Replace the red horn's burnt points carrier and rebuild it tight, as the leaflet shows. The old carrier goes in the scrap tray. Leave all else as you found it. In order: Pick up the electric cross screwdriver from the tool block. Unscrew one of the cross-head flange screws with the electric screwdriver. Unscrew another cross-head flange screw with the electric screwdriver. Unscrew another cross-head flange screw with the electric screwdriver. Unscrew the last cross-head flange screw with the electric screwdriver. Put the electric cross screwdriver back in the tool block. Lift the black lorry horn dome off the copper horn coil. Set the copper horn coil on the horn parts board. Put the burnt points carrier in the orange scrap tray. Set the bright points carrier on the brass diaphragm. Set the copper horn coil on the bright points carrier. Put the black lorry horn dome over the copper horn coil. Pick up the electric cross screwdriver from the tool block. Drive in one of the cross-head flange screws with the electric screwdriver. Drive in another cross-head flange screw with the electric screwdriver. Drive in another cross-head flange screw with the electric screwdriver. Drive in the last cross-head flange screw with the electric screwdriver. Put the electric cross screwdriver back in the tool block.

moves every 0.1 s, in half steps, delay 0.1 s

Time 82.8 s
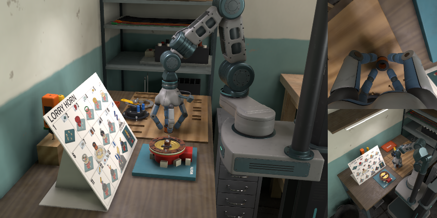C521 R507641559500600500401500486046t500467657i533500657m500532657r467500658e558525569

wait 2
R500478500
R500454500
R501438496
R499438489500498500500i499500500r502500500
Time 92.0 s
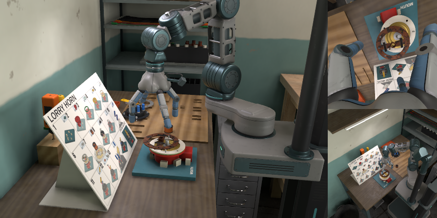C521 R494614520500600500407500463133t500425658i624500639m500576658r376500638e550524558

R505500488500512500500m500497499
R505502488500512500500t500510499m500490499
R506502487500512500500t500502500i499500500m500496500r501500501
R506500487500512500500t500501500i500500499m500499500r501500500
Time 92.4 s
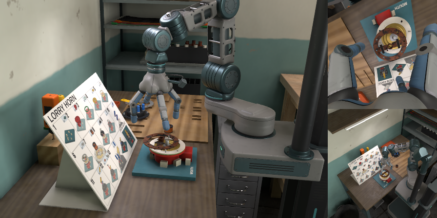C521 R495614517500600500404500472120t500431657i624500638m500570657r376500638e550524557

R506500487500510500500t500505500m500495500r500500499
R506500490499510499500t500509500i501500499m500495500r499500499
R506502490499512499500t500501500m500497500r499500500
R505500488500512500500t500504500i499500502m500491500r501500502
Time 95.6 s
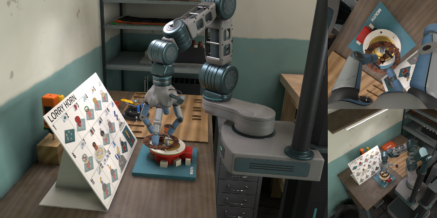C521 R500622508500600500401500514039t500471658i624500638m500529658r376500638e546524552

R500524500
R500530500
R500528500
R500516500
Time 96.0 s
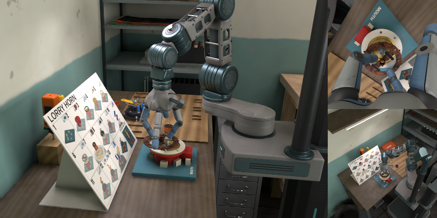C521 R500626508500600500401500514039t500471658i624500638m500529658r376500638e545524551

R500506500
hold
Rt500506500m500495500
hold
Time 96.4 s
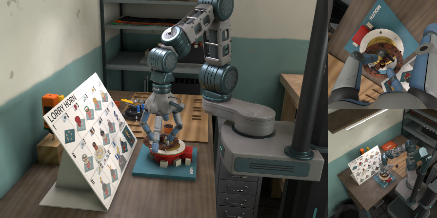C521 R500628507500600500401500514039t500471658i624500638m500529658r376500638e544524550

Rt500506500m500495500
Rt500506500m500495500
Rt500506500m500495500
Rt500506500m500495500
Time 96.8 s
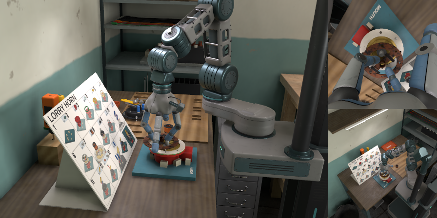C521 R500628507500600500401500514025t500479658i624500638m500523658r376500638e544524550

Rt500506500m500495500
Rt500501500m500495500
Rm500497500
Rt500504497i499500501m500495497
Rt500508496i496500504m500491495r504500503
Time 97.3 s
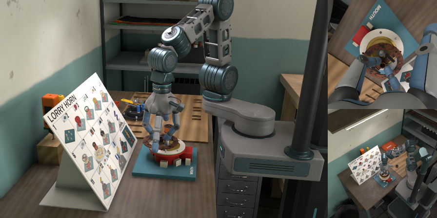C521 R500628507500600500401500514016t500483658i624500638m500518658r376500638e544524550

Rt500508496i493500506r507500506
Rt500507497i493500506
Ri493500506r507500505
Ri493500505r507500505
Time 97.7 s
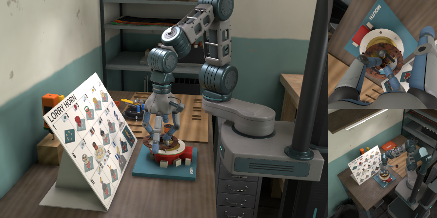C521 R500628507500600500401500514014t500485657i617500644m500518657r383500644e544524550

Ri493500505r507500505
Ri493500505r507500505
Ri493500505m500491496r507500505
R500496500i493500504r507500504
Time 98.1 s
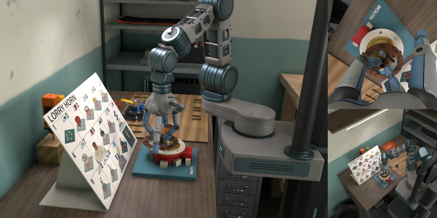C521 R500628507500600500401500514014t500485657i610500649m500518657r390500649e544524550

R500488500i497500502r507500504
R500480500
R501474501i498500501r505500503
R500472500i499500500m500490495r504500502
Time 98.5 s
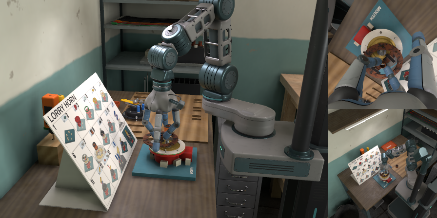C521 R500625508500600500401500514014t500485657i606500652m500518658r398500654e545524551

R500472500
R500480500i499500501
Ri496500502r502500501
hold
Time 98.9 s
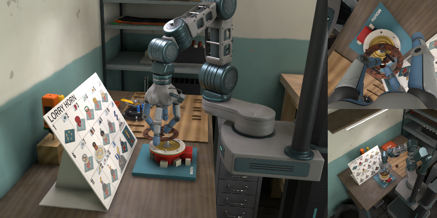C521 R500620508500600500401500514014t500485657i604500653m500518657r401500655e547524553

Ri501500499
Ri499500500
R499496501t500506498i498500501
R496488507
R490482520
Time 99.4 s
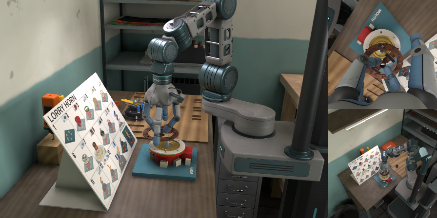C521 R500620508500600500401500514014t500485658i601500655m500518657r402500656e547524553

R480484541500496500500
R470488561500494500500
R459488582500492500500
R453486595500492500500
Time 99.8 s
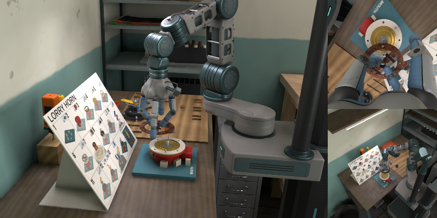C521 R495617518500600500401500511014t500485658i599500655m500518657r403500656e549524557

R449486602501490501500
R449488605501490501500
R448488604501490501500
R444490602500490500500
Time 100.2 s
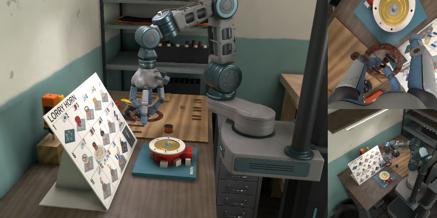C521 R485614539500600499400500503014t500485658i599500655m500518657r403500656e548524561

R439496598500490500500
R438502597501490501500
R433506596501490501500e449522524
R430510593501492501500e441528527
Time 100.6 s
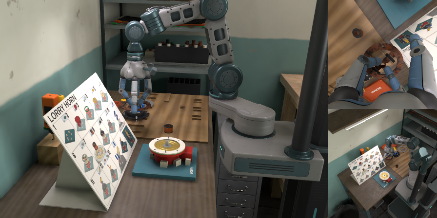C521 R472614560501600499400500495014t500485658i599500655m500518657r403500656e539527565

R427516591501492501500
R424520585503490503500
R422526581503490503500
R421530580501490501500
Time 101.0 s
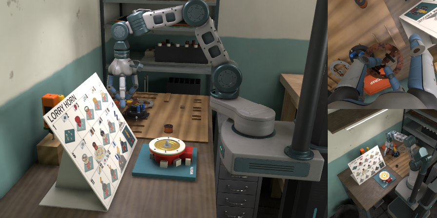C521 R457617579500600499401500488014t500485658i599500655m500518657r402500656e524535571

R418532580501490501500
R418532577501490501500
R421530571501492501500
R427532564503492503500
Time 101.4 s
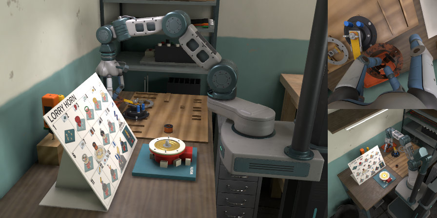C521 R440624597501600499402501481014t500485658i599500655m500518657r403500656e506550578

R442538550502494504500
R459542533500496503500
R477542517501498501500
R486536504
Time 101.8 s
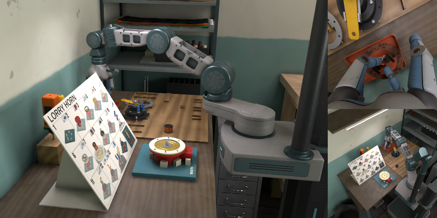C521 R431631606501600499403500477014t500485658i599500655m500518657r402500656e498561581

R494518498
hold
hold
R499516501
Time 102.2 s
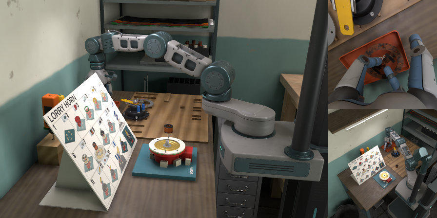C521 R429636607500600500403500477014t500485658i599500655m500518657r402500656e496564581

R500534503
R502540504
R500530500
R500516500
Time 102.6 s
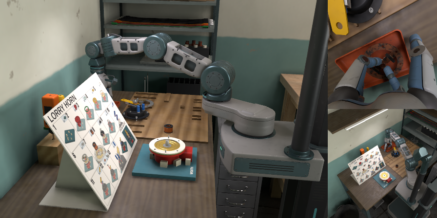C521 R429642608500600500403500477014t500485658i599500655m500518657r402500656e496566582

hold
hold
hold
hold
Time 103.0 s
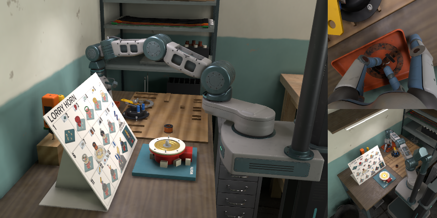C521 R429644608500600500403500477014t500485658i599500655m500518657r402500656e495567582

R500500500t500503499m500495498
Rt500501500m500501500
Rt500498500m500502500
Rt500496500m500504500
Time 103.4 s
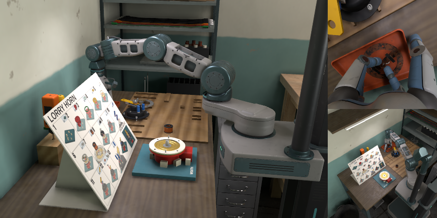C521 R429644608500600500403500477016t500484658i599500655m500520658r402500656e495567582

Rt500491499i507500496m500506499r492500496
Ri515500491r485500491
Rt500495500i515500491m500502500r480500488
Rt500499500i514500490r482500488
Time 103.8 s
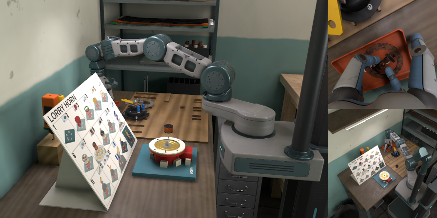C521 R429644608500600500403500477030t500476657i608500651m500525657r393500651e495567582

Ri511500491r487500490
Rr492500493
Ri506500495
Ri504500496
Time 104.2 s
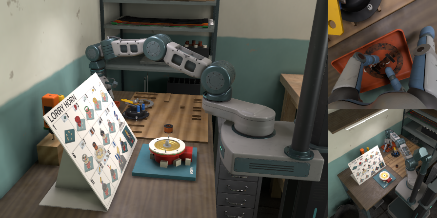C521 R429644608500600500403500477030t500476658i621500641m500524657r378500640e495567582

hold
R501496499r499500499
R501478499
R503456503500498500500
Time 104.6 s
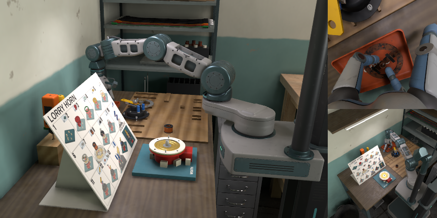C521 R429643608500600500403500477030t500476658i624500639m500524657r376500639e496566581

R515434510500492500500e520476507
R532424518500486500500
R553426531500480500500
R560438535500476500500
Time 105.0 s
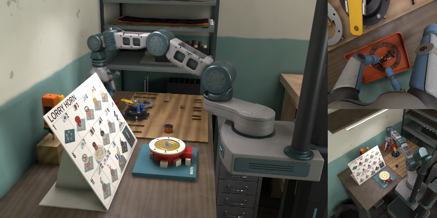C521 R434629610500600500405500470030t500476658i624500638m500524657r376500638e502558584

R554454529499480499500
R539468522499484499500
R519484512
R507494504
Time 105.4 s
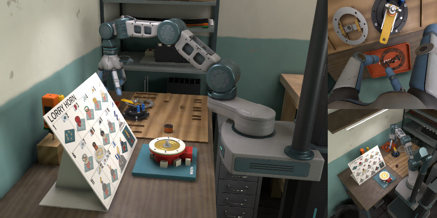C521 R443621616499600500409500458030t500476658i624500638m500524657r376500638e509552586

hold
R500500500
hold
Rt500497501i499500501m500503501r501500501
Rt500480506i492500507m500520506r508500507
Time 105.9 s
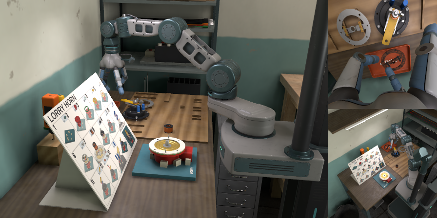C521 R444620616500600500410500457030t500476658i624500638m500524657r376500638e510551587

Rt500456506i481500514m500545506r519500514
Rt500445501i474500517m500559501r526500517
Rt500450494i476500513m500552494r524500513
Rm500533493
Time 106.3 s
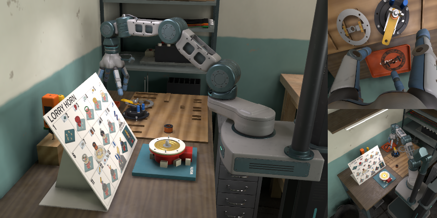C521 R444620616500600500410500457124t500427663i604500653m500570664r396500653e510551587

Rm500515495
hold
hold
R504500504500498500500t500503501i494500502m500495502r506500502
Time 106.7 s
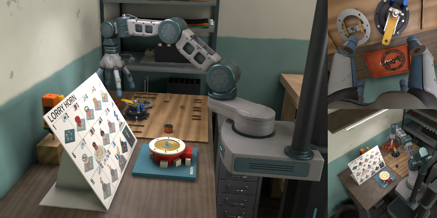C521 R444620616500600500410500457160t500406657i593500657m500593657r407500657e510551587

R509502505t500512504i482500506m500482506r518500506
R512502505500498500500t500505500i496500500m500496500r504500500
R512502505500498500500i499500498m500500498r501500498
R512500505500498500500t500498497m500505496
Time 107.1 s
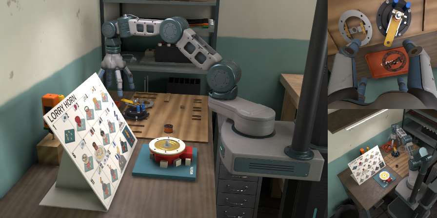C521 R446621617500600500410500456153t500413659i585500659m500585659r415500659e512550587

R512502505500498500500t500502499i500500498m500500498r501500498
R512502508500498500500t500504499i496500499m500497499r504500499
R510502506500496500500t500505500i495500500m500496500r505500500
R512502505t500505500i495500500m500495500r505500500
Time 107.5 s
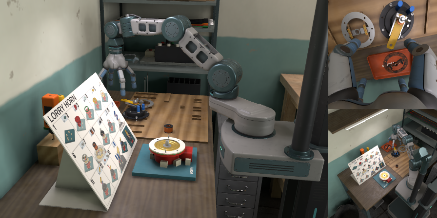C521 R448621619500600500411500455150t500416657i584500657m500585658r416500657e513549588

R512502505t500506500i495500500m500495500r506500500
R512502505500498500500t500505500i495500500m500495500
R512504505t500505500i495500500m500496500r505500500
R510502506500498500500t500504500i496500500m500496500r504500500
